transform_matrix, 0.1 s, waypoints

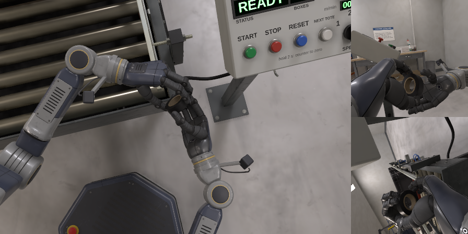R 499 24 319, 22 84 50, 70 23 -68, 80, tips 15 0 124, 21 95 126, 4 95 125, -12 96 122, -28 98 105. L 499 35 325, -8 -79 -60, -59 53 -61, 54, tips 16 -12 124, 24 -81 125, 7 -81 126, -10 -42 56, -22 -41 51. Camera 369 -58 1107, 12 9 -99, 52 -85 -1
right matrix: 0.683 0.698 0.217 0.499 -0.497 0.226 0.838 0.024 0.535 -0.680 0.501 0.319; gripper: 0.080; thumb: 0.015 0.000 0.124; index: 0.021 0.095 0.126; middle: 0.004 0.095 0.125; ring: -0.012 0.096 0.122; little: -0.028 0.098 0.105
left matrix: -0.801 -0.593 -0.082 0.499 -0.309 0.526 -0.792 0.035 0.514 -0.609 -0.604 0.325; gripper: 0.054; thumb: 0.016 -0.012 0.124; index: 0.024 -0.081 0.125; middle: 0.007 -0.081 0.126; ring: -0.010 -0.042 0.056; little: -0.022 -0.041 0.051

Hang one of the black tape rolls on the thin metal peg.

right matrix: 0.683 0.698 0.217 0.499 -0.497 0.226 0.838 0.024 0.535 -0.680 0.501 0.320; gripper: 0.070; thumb: 0.015 0.006 0.124; index: 0.021 0.091 0.126; middle: 0.004 0.090 0.125; ring: -0.012 0.091 0.122; little: -0.027 0.094 0.107
left matrix: -0.801 -0.593 -0.082 0.500 -0.309 0.526 -0.792 0.035 0.513 -0.609 -0.605 0.326; gripper: 0.040; thumb: 0.017 -0.033 0.121; index: 0.023 -0.071 0.125; middle: 0.006 -0.069 0.123; ring: -0.011 -0.042 0.056; little: -0.021 -0.041 0.052
